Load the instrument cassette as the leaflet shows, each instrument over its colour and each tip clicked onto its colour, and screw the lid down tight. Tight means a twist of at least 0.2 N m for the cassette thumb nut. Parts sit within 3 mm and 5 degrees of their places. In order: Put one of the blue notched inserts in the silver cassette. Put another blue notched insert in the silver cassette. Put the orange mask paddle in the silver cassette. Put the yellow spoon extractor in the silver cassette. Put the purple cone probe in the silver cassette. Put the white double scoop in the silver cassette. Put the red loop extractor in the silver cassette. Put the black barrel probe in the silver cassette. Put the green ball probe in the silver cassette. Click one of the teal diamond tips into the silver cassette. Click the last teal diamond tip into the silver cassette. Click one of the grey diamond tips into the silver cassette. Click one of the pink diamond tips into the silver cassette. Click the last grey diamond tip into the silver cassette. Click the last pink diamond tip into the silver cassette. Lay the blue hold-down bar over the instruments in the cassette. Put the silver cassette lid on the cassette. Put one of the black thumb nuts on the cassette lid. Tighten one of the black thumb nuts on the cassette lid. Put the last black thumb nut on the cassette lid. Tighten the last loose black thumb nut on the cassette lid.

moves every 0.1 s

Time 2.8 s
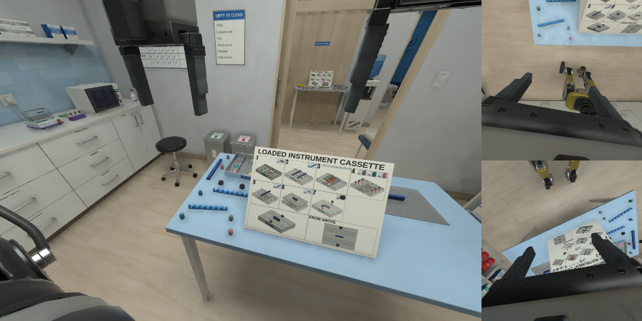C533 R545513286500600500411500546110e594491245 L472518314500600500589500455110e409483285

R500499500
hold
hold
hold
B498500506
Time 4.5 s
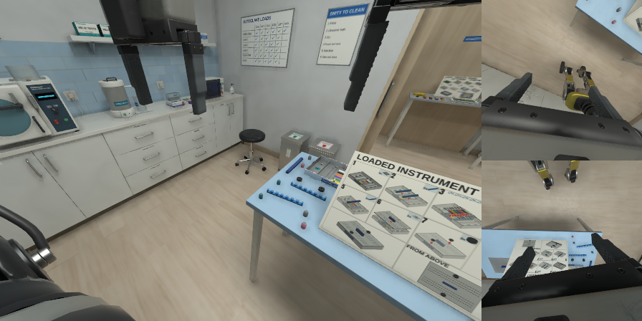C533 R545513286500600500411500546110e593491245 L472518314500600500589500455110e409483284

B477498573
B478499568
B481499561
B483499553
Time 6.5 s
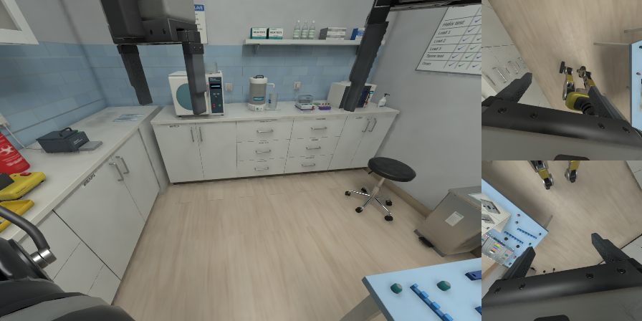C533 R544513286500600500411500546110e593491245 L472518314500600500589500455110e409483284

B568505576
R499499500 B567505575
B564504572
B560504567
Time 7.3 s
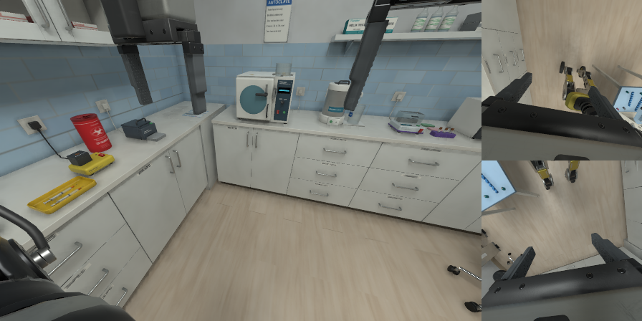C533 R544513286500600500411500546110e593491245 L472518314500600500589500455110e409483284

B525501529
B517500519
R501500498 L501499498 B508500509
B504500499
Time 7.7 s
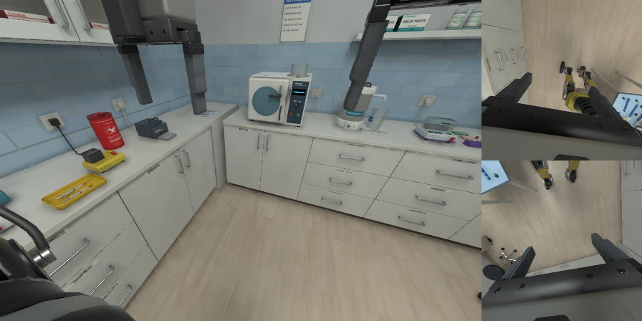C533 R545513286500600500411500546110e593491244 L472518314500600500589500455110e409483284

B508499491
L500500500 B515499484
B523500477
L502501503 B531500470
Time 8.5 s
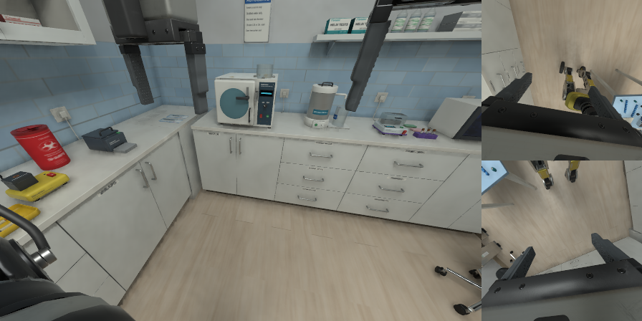C533 R545513286500600500411500546110e594491245 L472518314500600500589500454110e410482285

B557497442
B561496438
B565496435
L502500500 B568496432
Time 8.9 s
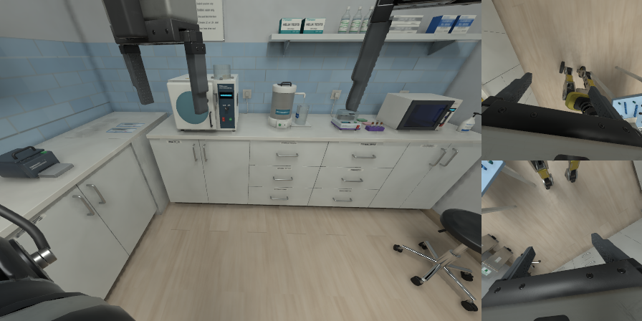C533 R545512286500600500411500546110e594491245 L472518314500600500589500454110e410482285

B570496430
B571495429
R501500499 B571495428
B571495427
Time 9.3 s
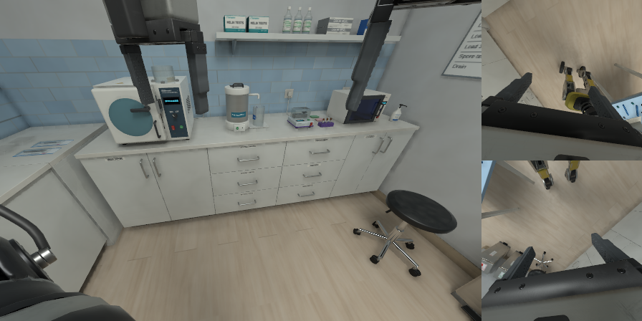C533 R545513286500600500411500546110e594491244 L473518314500600500589500454110e410482284

B571495428
B570496430
B567496433
B564496435
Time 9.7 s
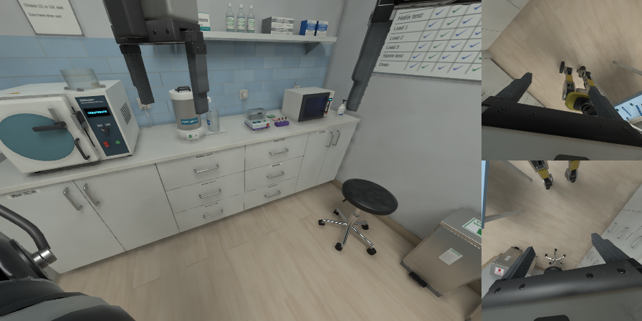C533 R545513286500600500411500546110e594491244 L473518314500600500589500455110e410482284

B561496438
B557497443
B552498448
B547498453
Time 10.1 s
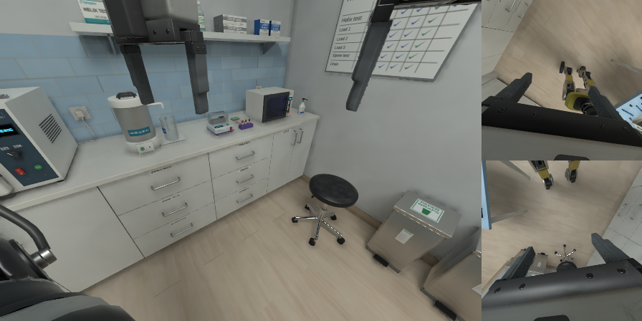C533 R545513286500600500411500546110e594491244 L473518314500600500589500455110e410482284

B541498458
L499499499 B535499464
B529500471
L498500499 B522500478
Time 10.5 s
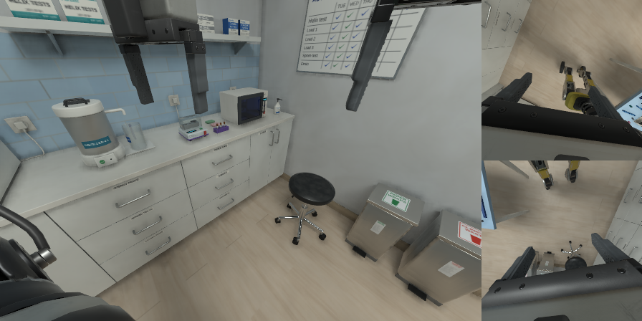C533 R545513286500600500411500546110e594491244 L472518314500600500589500455110e409482284

R498500500 B515500485
B508500492
hold
B503500497
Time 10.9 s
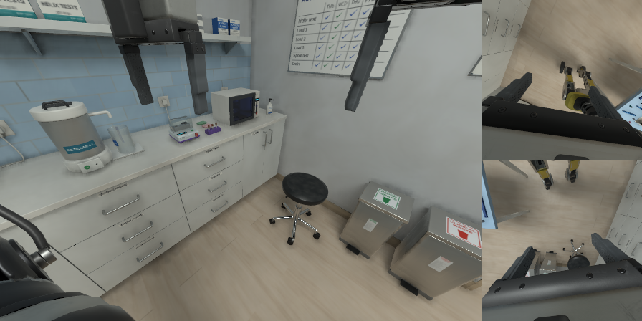C533 R545513286500600500411500546110e593491245 L472518314500600500589500455110e409482284

B508500493
B513500488
B518500485
L500500500 B522499481
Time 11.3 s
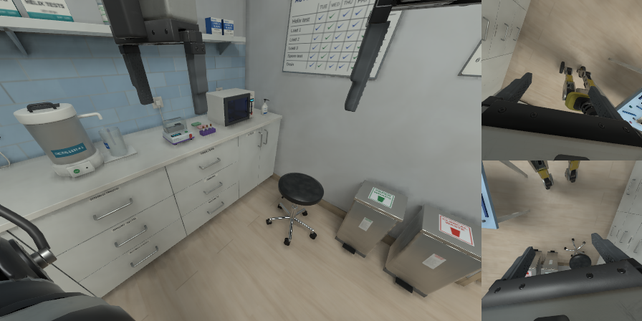C533 R545513286500600500411500546110e594491245 L472518314500600500589500454110e409483285

B526499478
B530499474
B534499470
B538499467
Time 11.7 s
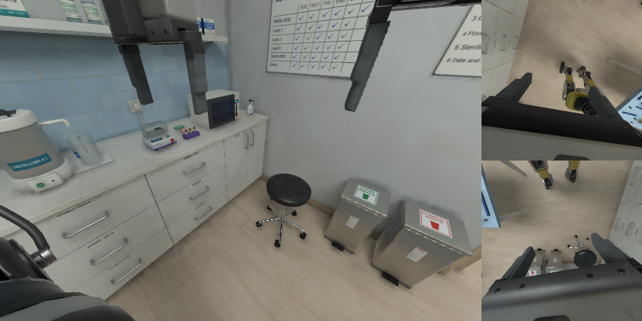C533 R545513286500600500411500546110e594491245 L472518314500600500589500454110e410483285

R501500500 L501500501 B541499464
B544499461
B548498457
B552498454
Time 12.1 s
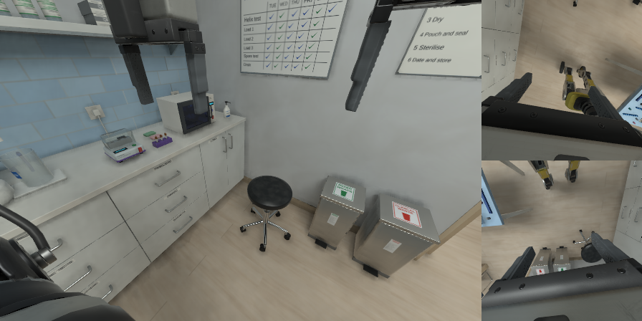C533 R545513286500600500411500546110e594491245 L472518314500600500589500454110e410482285

B555497452
B557497450
L501500500 B560497447
B563497445
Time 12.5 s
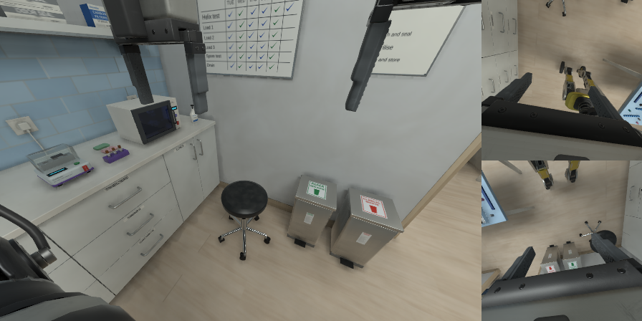C533 R545513286500600500411500546110e594491245 L472518314500600500589500454110e410482285

B565497443
B567496441
B569496439
B570496437
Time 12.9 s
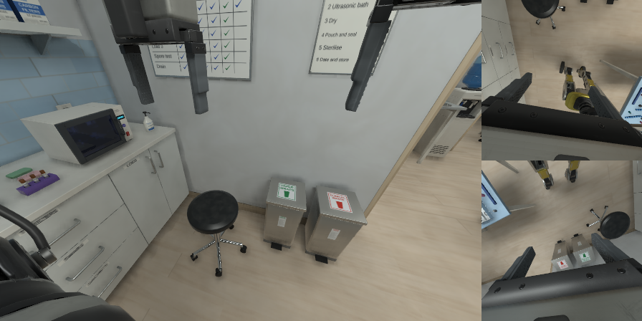C533 R545513286500600500411500546110e594491245 L472518314500600500589500454110e410482285

R501500500 B572496436
B573496436
B574496435
B575495434
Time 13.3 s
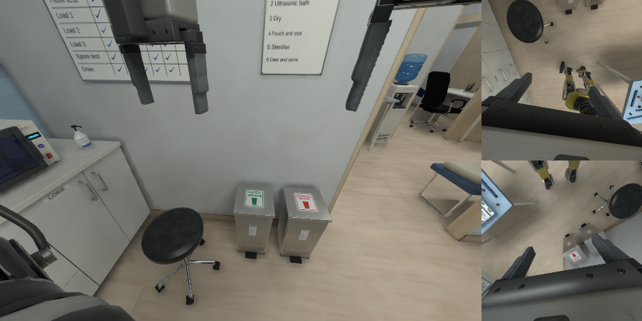C533 R545513286500600500411500546110e594491244 L472518314500600500589500454110e410482284

B575495434
B575495434
B575496434
B574496434
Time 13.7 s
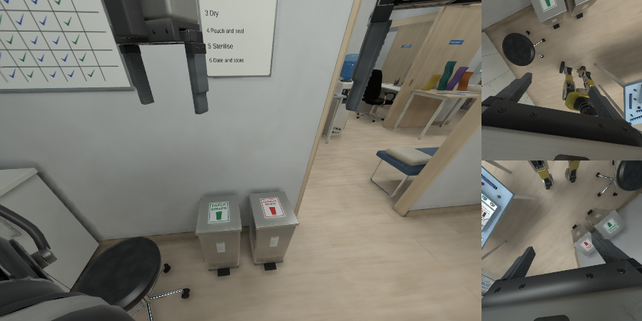C533 R545513286500600500411500546110e594491245 L472518314500600500589500454110e410482285

B574495435
B573495435
B572496436
B570496438
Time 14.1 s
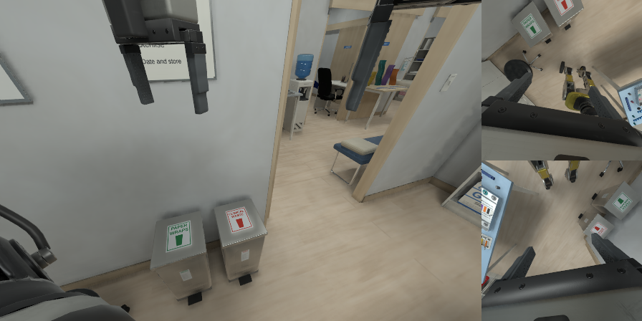C533 R545513286500600500411500546110e594491244 L472518314500600500589500455110e410482284

B569496440
B567497441
B565497442
B563497444
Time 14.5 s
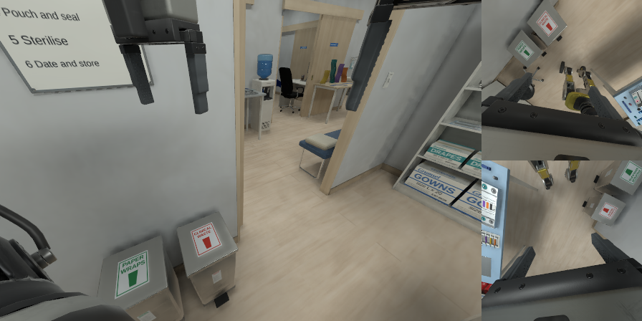C533 R545513286500600500411500546110e594491244 L472518314500600500589500455110e410482284

B560497447
B557497450
B554497452
B552498455
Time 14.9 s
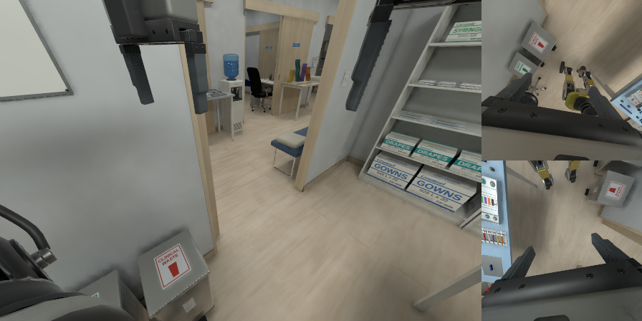C533 R545513286500600500411500546110e594491244 L472518314500600500589500455110e410482284

B548499458
B545499461
B541498463
B537499467
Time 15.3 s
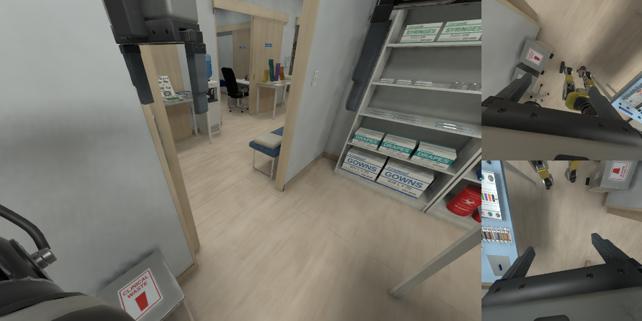C533 R545513286500600500411500546110e594491244 L472518314500600500589500454110e410482284

L500500499 B533499471
B530499474
B526499477
B521500481
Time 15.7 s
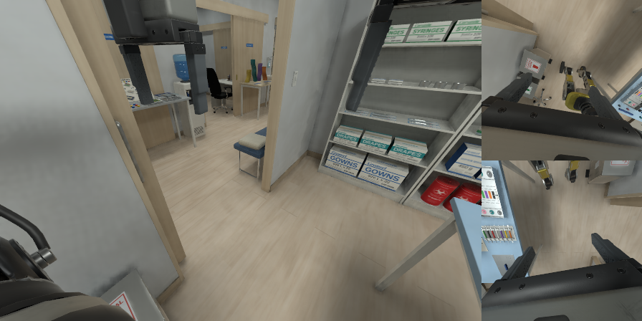C533 R545513286500600500411500546110e594491244 L472518314500600500589500455110e409482284

B517500485
B512500489
R499500500 L499500499 B508500493
B504500497
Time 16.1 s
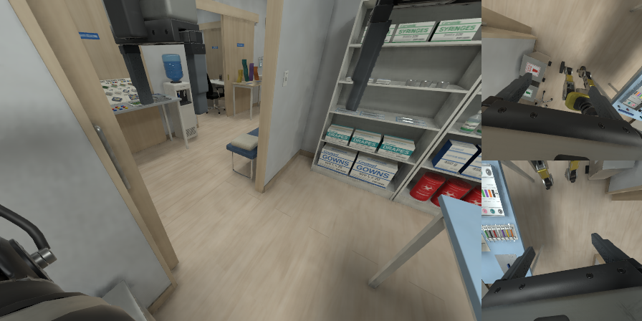C533 R545513286500600500411500546110e594491244 L472518314500600500589500455110e409482284

B503500496
B506500489
B511500479
L502500502 B516500470
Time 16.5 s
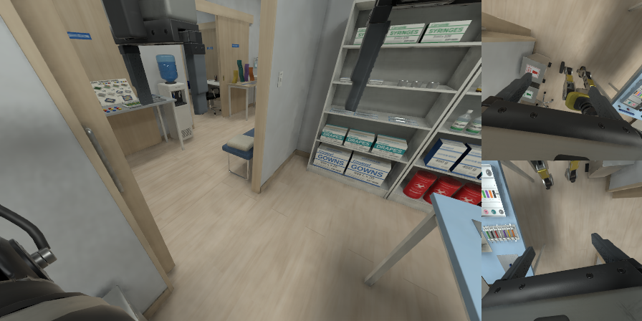C533 R545513286500600500411500546110e594491245 L472518314500600500589500454110e410483285

B521499461
R501500500 B526499452
B530499445
B534498438
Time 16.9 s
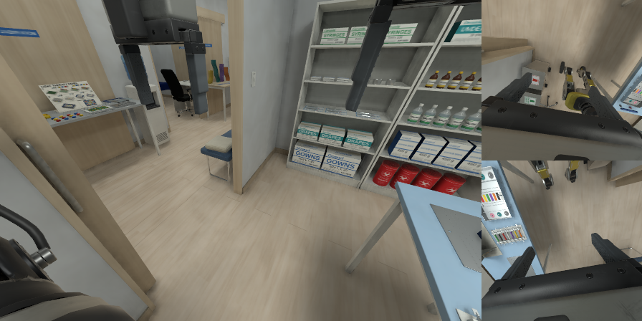C533 R545513286500600500411500546110e594491245 L472518314500600500589500454110e410482285

B537497432
L502500500 B539497427
B541497424
B542497421
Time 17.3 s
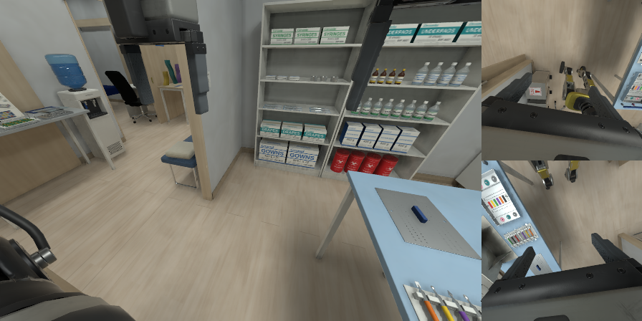C533 R545513286500600500411500546110e594491245 L473518314500600500589500454110e410482285

B543497420
R501500499 B543497420
B542497421
B541497424
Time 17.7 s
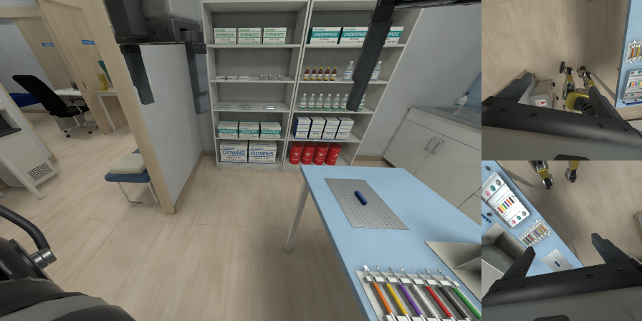C533 R545513286500600500411500546110e594491244 L473518314500600500589500455110e410482284

B539497427
B537498432
B533498437
B530499444
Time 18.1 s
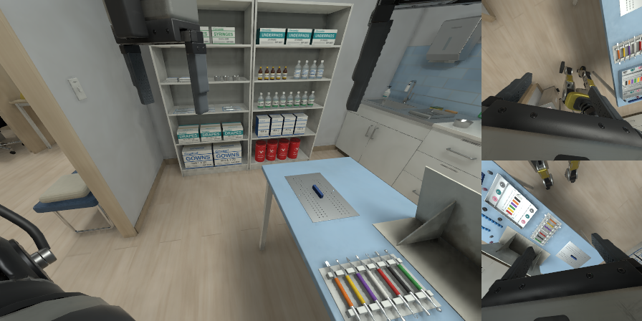C533 R545513286500600500411500546110e594491244 L473518314500600500589500455110e410482284

B526499452
R499500500 L499500499 B521499460
B516499469
B512500479
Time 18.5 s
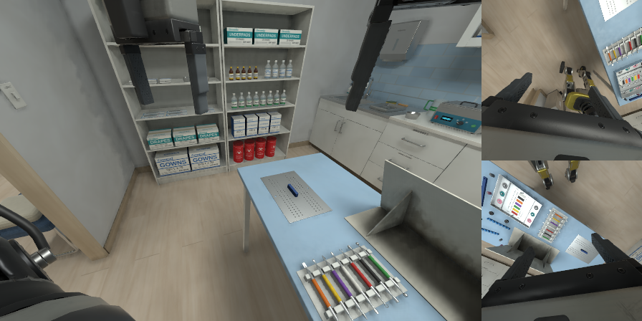C533 R545513286500600500411500546110e594491244 L472518314500600500589500455110e409482284

B507500488
L498500500
hold
R499499499
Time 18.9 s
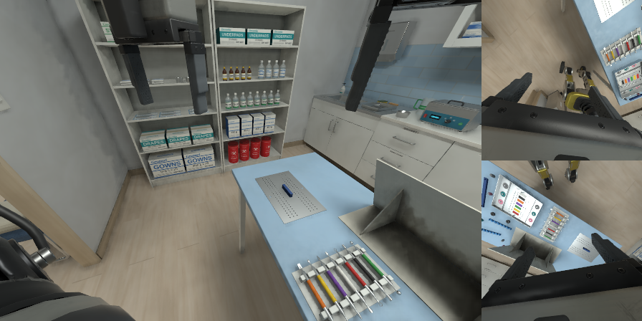C533 R545513286500600500411500546110e594491245 L472518314500600500589500455110e409483285

hold
hold
hold
hold
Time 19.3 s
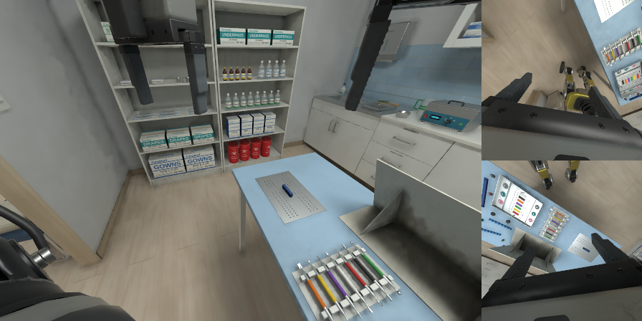C533 R545512286500600500411500546110e594491245 L472518314500600500589500455110e409483285

R504506495500503500460e506498492
R510513488499506500460e514497482
R517522480499509501460e523500473
R522529473499513501460e530509469
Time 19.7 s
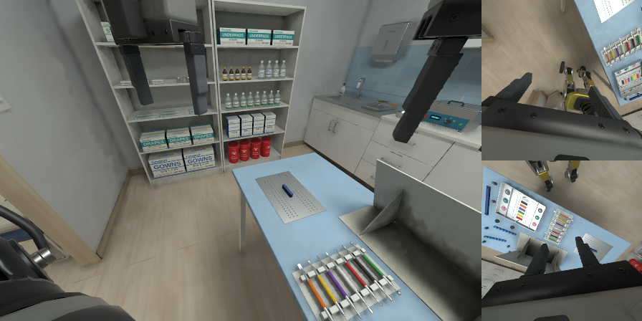C533 R550520280499600499417500555038e599491238 L472518314500600500589500454110e409483285

R527536467498516502500e534518466
R530540464498517502500e536524461
R531541463498518502500e533527457
R531541463498518502500e529530454
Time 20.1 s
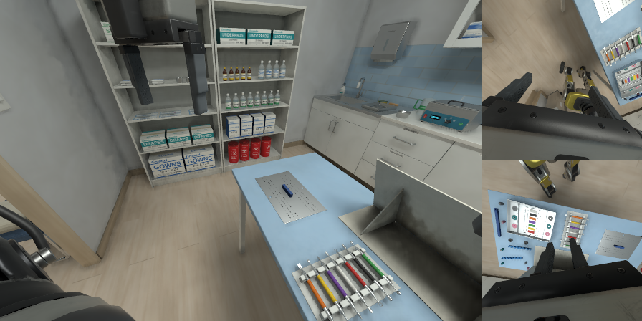C533 R563537264496600497434499575030e614500221 L472518314500600500589500455110e409483285

R531541463498518502500e525534451
R531541463498518502500e519536447
R531541463498518502500e513538443
R531541463498519502500
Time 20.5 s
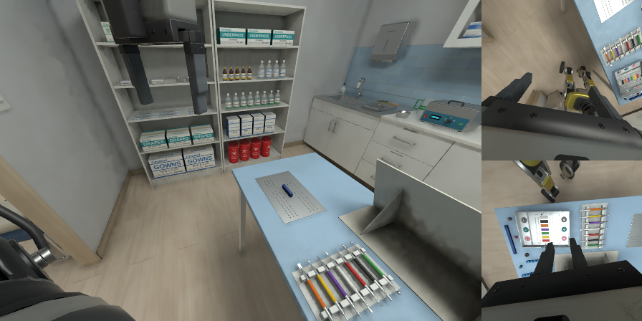C533 R576556248491600497457499590030e623516197 L472518314500600500589500454110e409483285

R532541464498519502500
R534541465499519502500
R537539468499520502500
R541537471499520503500
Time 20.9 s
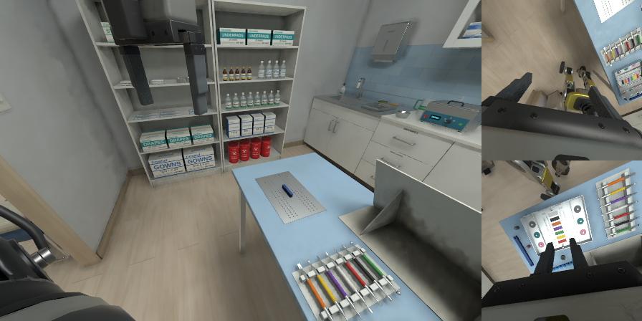C533 R592573233486599498485500599030e618534169 L472518314500600500589500455110e409483285

R545535476500521503500e471526454
R549534479500522502500e474520465
R553531483500523502500e481512478
R556528487500523502500e490504489
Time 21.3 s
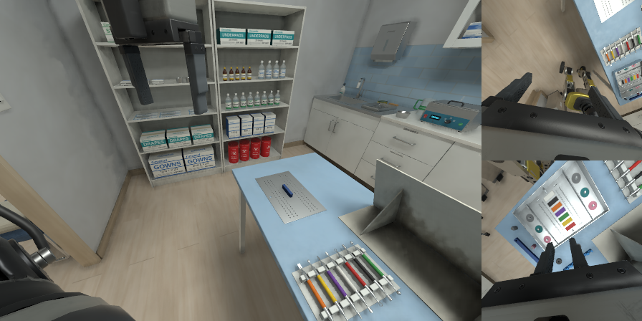C533 R613588224482598504519500598030e607543153 L472518314500600500589500454110e409483285

R559526492501523502500e499501500
R561524496501523502500
R562521499502523502500
R563520500502523502500
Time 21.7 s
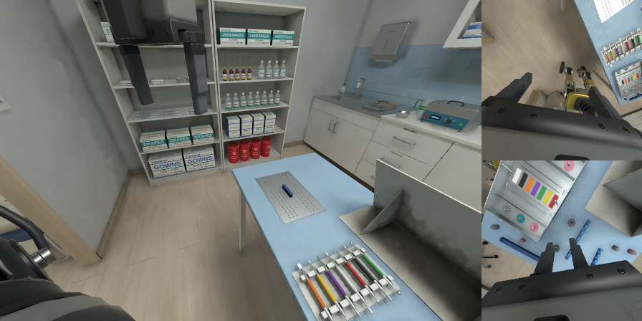C533 R638598222480597512551500586030e608542155 L472518314500600500589500454110e409483285

R563520500502523502500
R563521500502523501500
R561522501502522501500
R557525502503520501500
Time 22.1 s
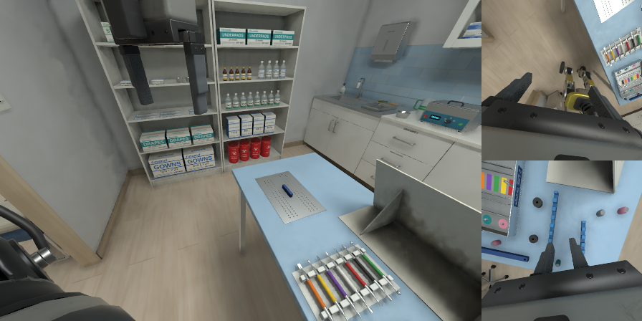C533 R664608221481596520576502564030e617537167 L472518314500600500589500454110e409483285

R547527502502517500500
R535527502502513499500
R522524503502508498500
R512520503
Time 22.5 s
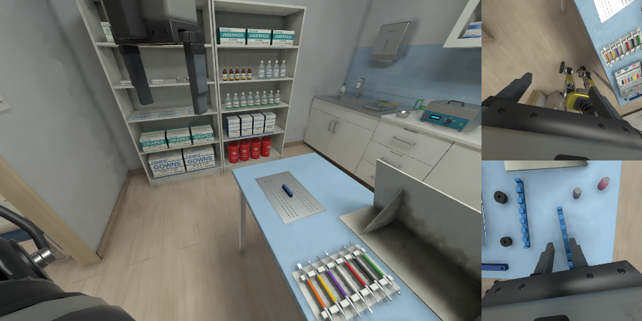C533 R677620221485596525586500551030e623537183 L472518314500600500589500455110e409483285

R506513503500501499500
R503506502
R501502502
hold
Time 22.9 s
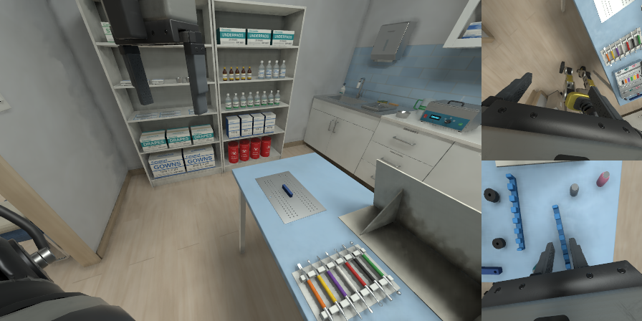C533 R678623221485596525586500551030e624539187 L472518314500600500589500455110e409483285

hold
hold
hold
R500507500
R500513500
